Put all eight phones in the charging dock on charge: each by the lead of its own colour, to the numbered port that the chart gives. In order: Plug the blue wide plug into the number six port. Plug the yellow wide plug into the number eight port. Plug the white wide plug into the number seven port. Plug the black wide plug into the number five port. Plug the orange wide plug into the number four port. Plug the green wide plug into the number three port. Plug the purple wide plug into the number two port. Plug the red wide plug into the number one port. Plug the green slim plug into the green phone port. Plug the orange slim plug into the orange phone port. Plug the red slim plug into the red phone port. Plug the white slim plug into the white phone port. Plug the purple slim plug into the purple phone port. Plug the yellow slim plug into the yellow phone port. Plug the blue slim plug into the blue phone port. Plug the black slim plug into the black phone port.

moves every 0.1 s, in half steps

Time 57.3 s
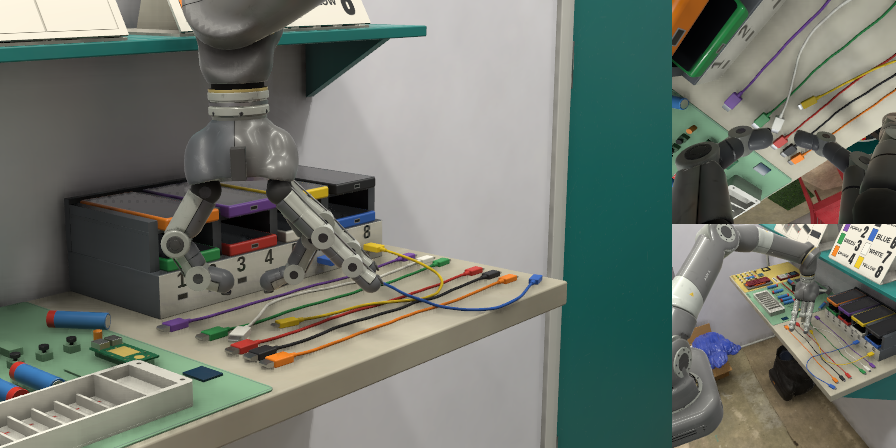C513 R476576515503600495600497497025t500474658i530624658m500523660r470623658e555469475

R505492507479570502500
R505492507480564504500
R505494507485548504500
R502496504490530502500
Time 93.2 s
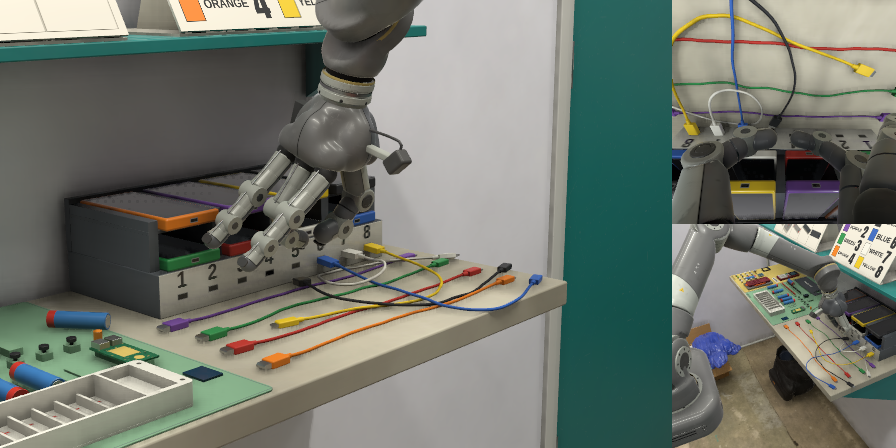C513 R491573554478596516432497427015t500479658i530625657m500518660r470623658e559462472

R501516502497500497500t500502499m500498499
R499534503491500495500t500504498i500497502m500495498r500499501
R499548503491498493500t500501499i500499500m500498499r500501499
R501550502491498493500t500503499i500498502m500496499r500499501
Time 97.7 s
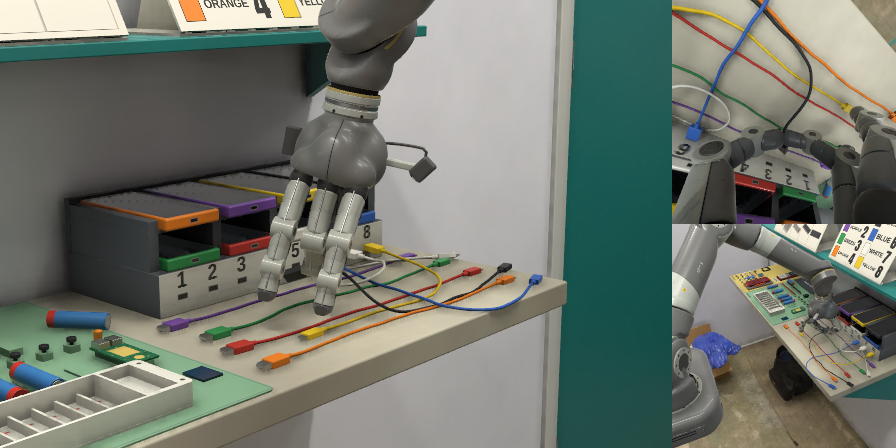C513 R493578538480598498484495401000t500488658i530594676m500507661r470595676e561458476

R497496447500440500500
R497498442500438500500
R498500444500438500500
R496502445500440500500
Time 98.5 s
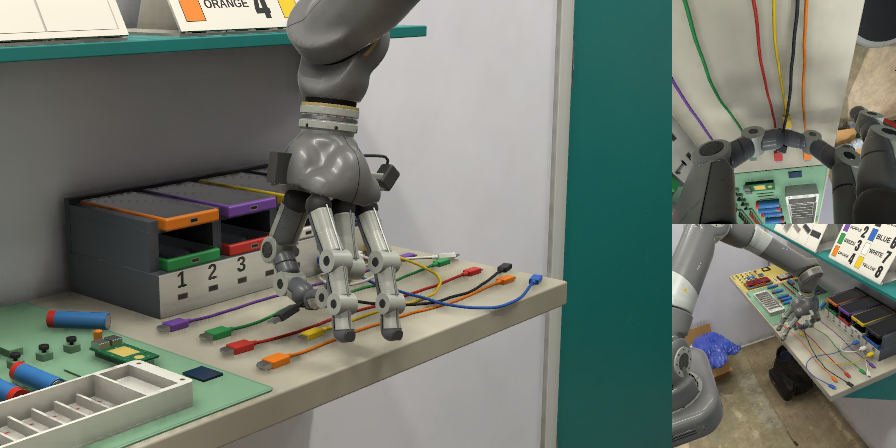C513 R491581514489598484566495425000t500488658i530594676m500507661r470595676e562456474

R493526464500470500500
R494528476500484500500
R494526492
R497514499498500501500
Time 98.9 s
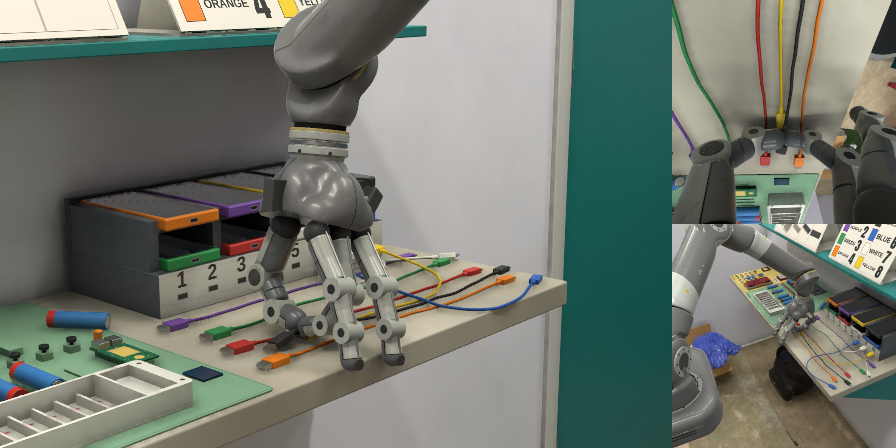C513 R490586510491598483573495432000t500489657i530594676m500507660r470595676e560460473

hold
R502506499500500500500
hold
hold
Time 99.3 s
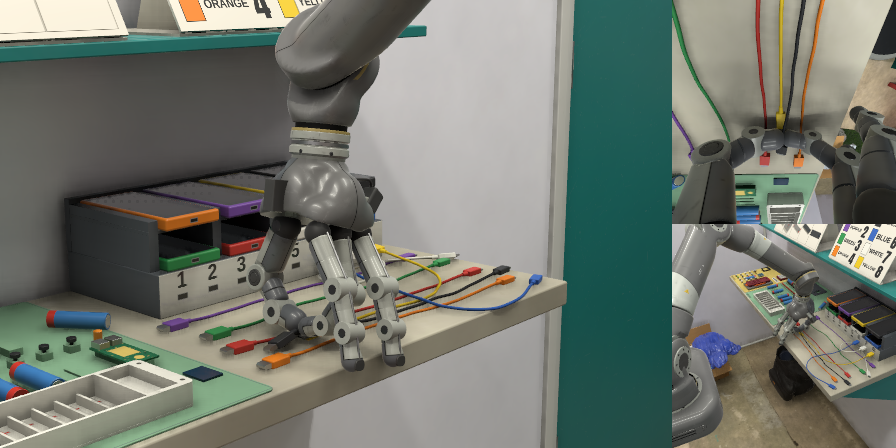C513 R490586509491598483574495433000t500488657i530594676m500507660r470595676e560460473

R500506500
hold
hold
hold
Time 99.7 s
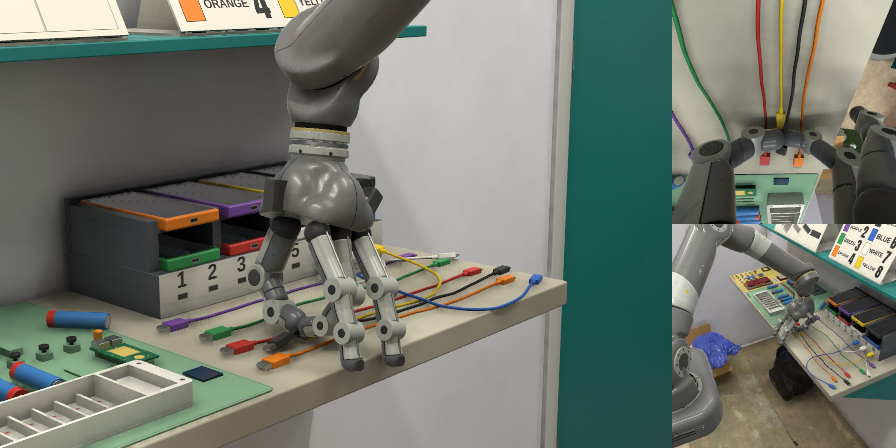C513 R490586509491598483574495432000t500488657i530594676m500508660r470595676e560460473

R502502499
R500498500t500501499i500508496m500497497r500508496
R501496502t500496500i500520489m500504499r500519489
R500492500t500492500i500524486m500509499r500522486
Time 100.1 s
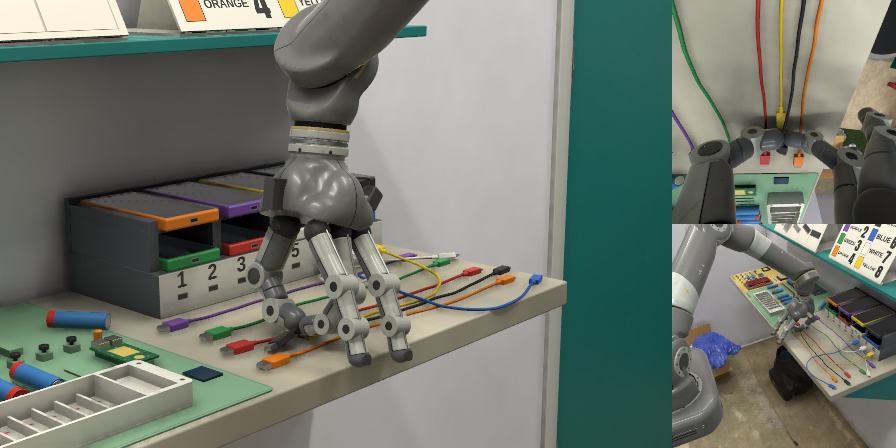C513 R490585509491598483574495432000t500487657i530603672m500509660r470603672e560459473

R498468496498506501500t500492501i500520487m500509500r500519487
R495446493498512501500i500512490r500512491
R491448489496520502500t500498500r500508494
R487464484494526502500i500504496m500501500
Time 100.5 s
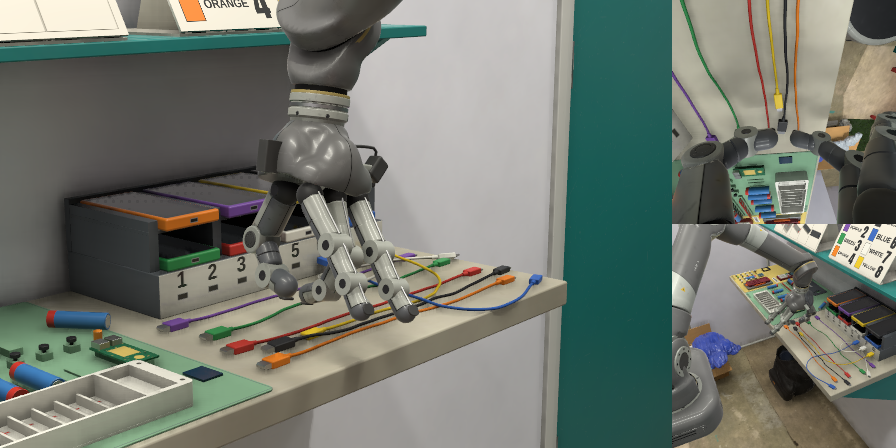C513 R488575507488598482565494424014t500480658i530620661m500518660r470624658e564454472

R488482488496518500500
hold
hold
hold
hold
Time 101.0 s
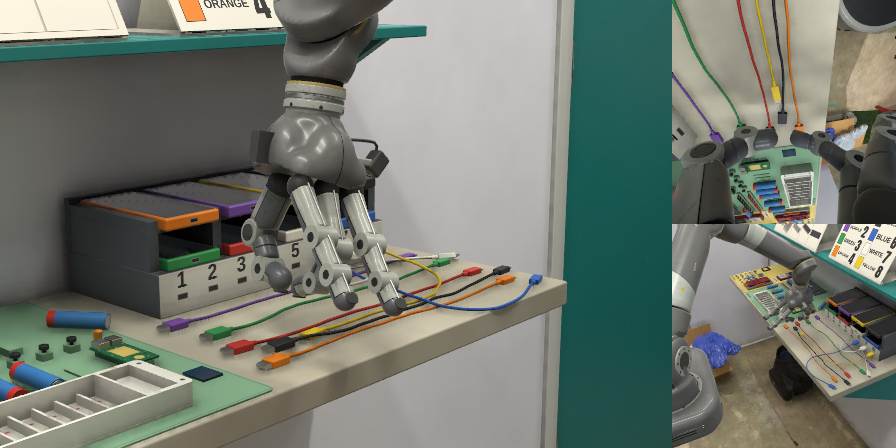C513 R487574506487597481561493421014t500480657i530621660m500518660r470625657e564453471

hold
Ri500505496
hold
hold
R500512500502502499500i500501499
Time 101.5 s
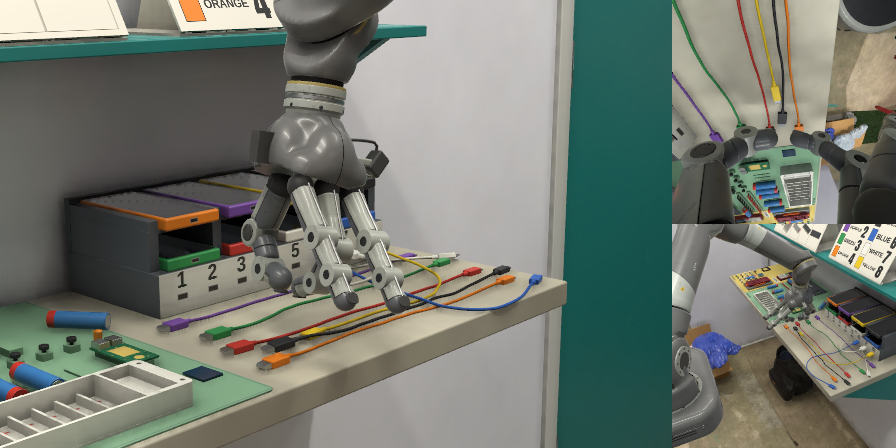C513 R487574506487597481561493421014t500480657i530625657m500518660r470625657e564453471

R503526501
R503540501503500497500
R503546503504500494500
R503538501
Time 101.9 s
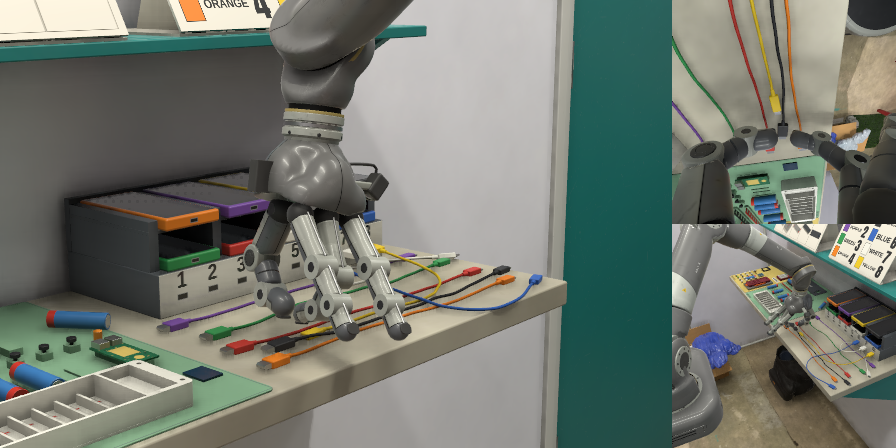C513 R488582507490598483560493420014t500480657i530625657m500518660r470625657e561458471

R500528500
R500516500
R500508500
hold
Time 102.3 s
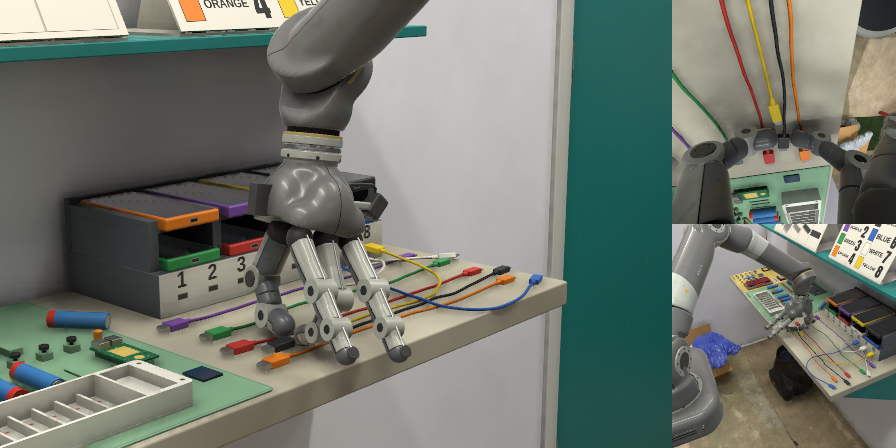C513 R488586507490598484560493420014t500480657i530625657m500518660r470625657e560461471

R500500500
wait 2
Rt500505500m500495500
hold
Rm500495500
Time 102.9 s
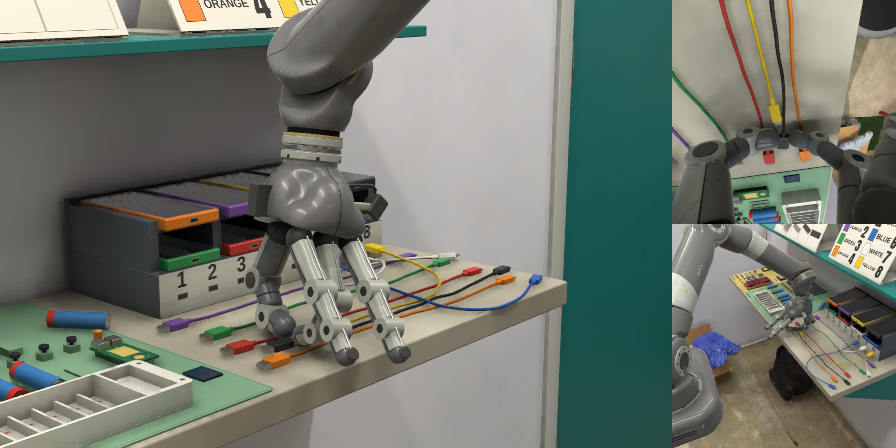C513 R488586506490598484560493420009t500483658i530625657m500515660r470625657e560461471

Rt500499500m500499499
Rt500502498i500497503m500495497r500498502
Ri500493506r500494505
R500498500i500493506r500493506
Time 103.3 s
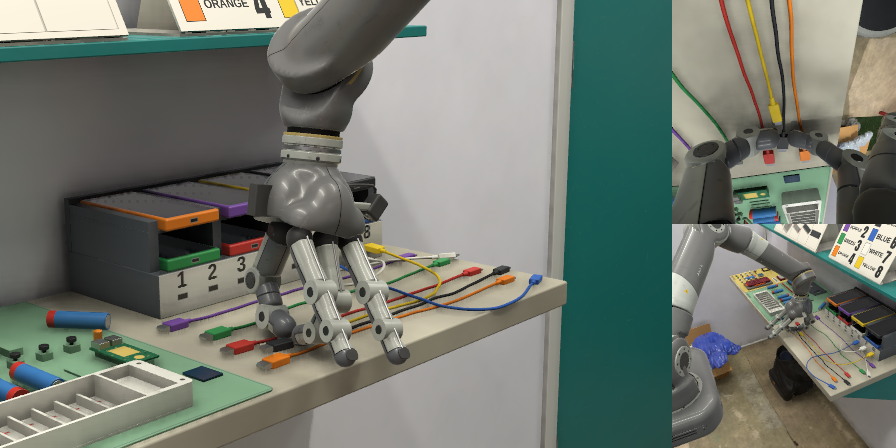C513 R488586506490598484560493420009t500483658i530622659m500514660r470622659e560461471

R500492500i500493505r500493506
R500482500i500493505r500493505
R502474499i500493505r500496503
R502478499i500492505r500497502
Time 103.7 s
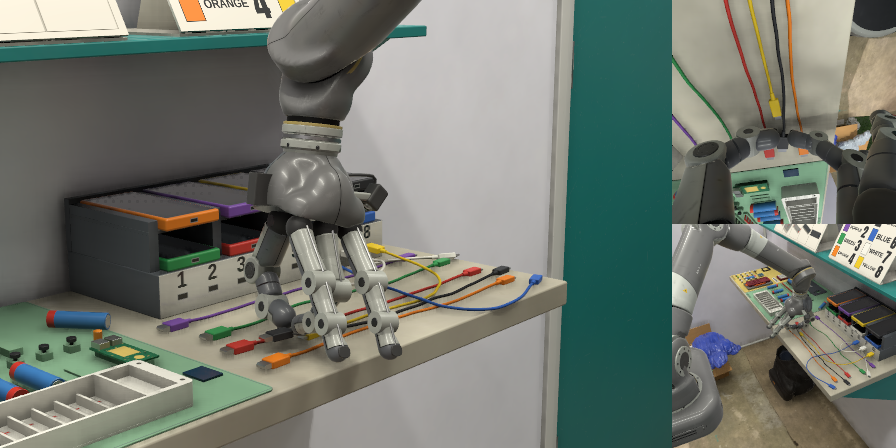C513 R488583506490598484560493420009t500483658i530613666m500514660r470614666e561459470

R500488500r500496503
Ri500495503
hold
hold
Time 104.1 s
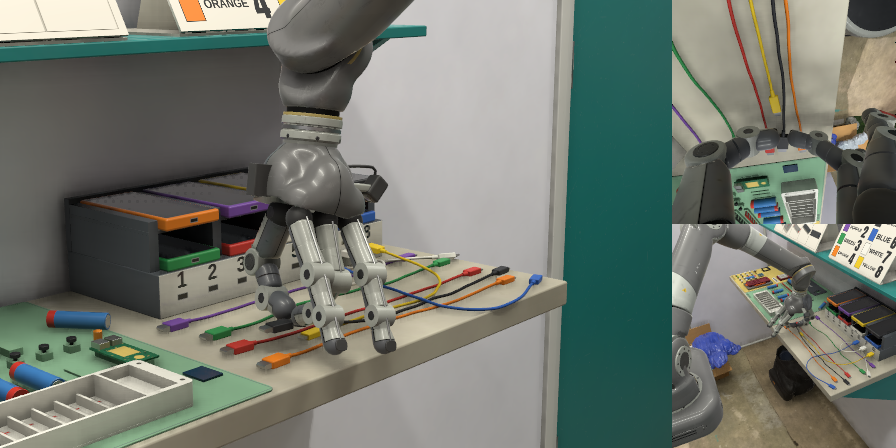C513 R488581506490598484560493420009t500483658i530606670m500514660r470610669e561458470

R501498513500512500500t500506497i500501500m500490495r500501499
R500494526501528502500t500510495i500499500m500484491
R501492539501544502500t500513492i500495502m500479487r500498501
R502490549499558503500i500494503r500494503
